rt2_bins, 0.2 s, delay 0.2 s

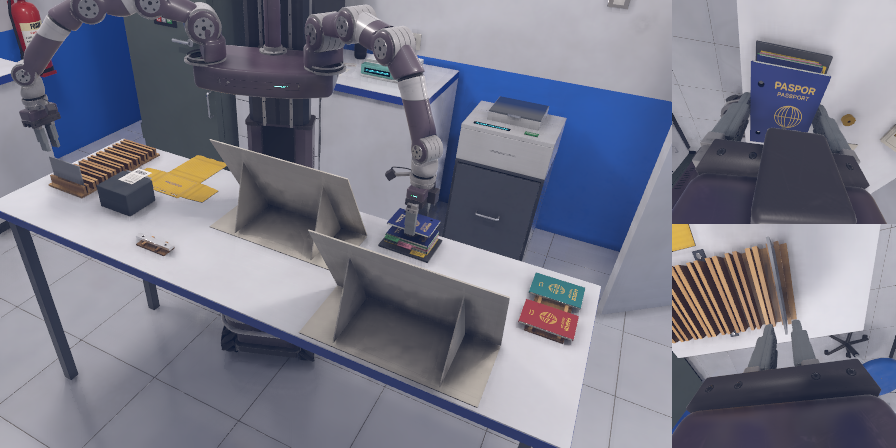R 285 -632 144, 3 8 -100, 94 -35 0, 24. L 418 502 78, 0 0 -100, 93 -38 0, 87. Base. Camera 1700 408 915, -82 -8 -56, -12 99 3

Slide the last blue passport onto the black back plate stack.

0 128 128 128 128 128 128 190 129 128 124 128 128 128 49 128 128 128
